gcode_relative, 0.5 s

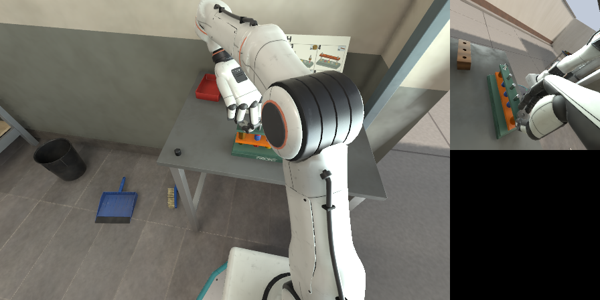R 515 206 130, 1 0 -100, -71 -70 0, 21, tips 23 44 177, 34 85 178, 9 88 178, -15 61 79, -31 59 72. Base. Camera 17 172 597, 62 12 -78, 19 -98 0

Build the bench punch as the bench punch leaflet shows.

G91 G1 X-0.3 Y-0.2 Z0.0 A0.0 B0.0 C0.0 S25.1
M100 (thumb) 0.6 -20.8 5.4
M100 (index) 2.8 11.0 2.7
M100 (middle) 0.7 12.9 4.6
